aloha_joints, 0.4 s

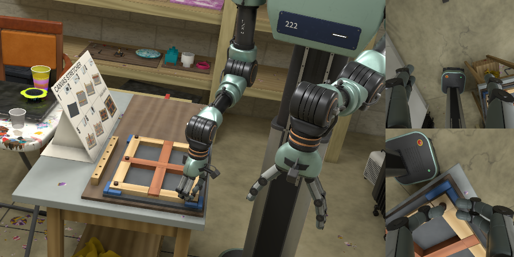R joints -13 -3 91 -3 -78 10, 331 -223 54, 0 0 -100, 98 -18 0, 18, tips 0 -18 128, 12 18 131, -12 18 131. L joints 51 -15 52 -10 -104 100, 639 95 340, 0 0 -100, 0 -100 0, 126, tips 0 75 145, 12 -74 147, -12 -74 147. Torso joints 932. Base. Camera 1463 177 891, -84 -32 -45, -41 90 13
[0.889, -0.269, 0.905, -0.174, -1.807, 1.741, 1.00, 0.000, 0.075, 0.145, 0.012, -0.074, 0.147, -0.012, -0.074, 0.147, -0.228, -0.044, 1.591, -0.047, -1.361, 0.183, 0.14, 0.000, -0.018, 0.128, 0.012, 0.018, 0.131, -0.012, 0.018, 0.131, 0.932, 0.000, 0.000, 0.000]

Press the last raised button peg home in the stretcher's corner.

[0.903, -0.267, 0.877, -0.170, -1.796, 1.745, 1.00, 0.000, 0.075, 0.145, 0.012, -0.074, 0.147, -0.012, -0.074, 0.147, -0.215, -0.041, 1.515, -0.044, -1.298, 0.186, 0.16, 0.000, -0.019, 0.131, 0.012, 0.018, 0.131, -0.012, 0.018, 0.131, 0.932, 0.000, 0.000, 0.000]
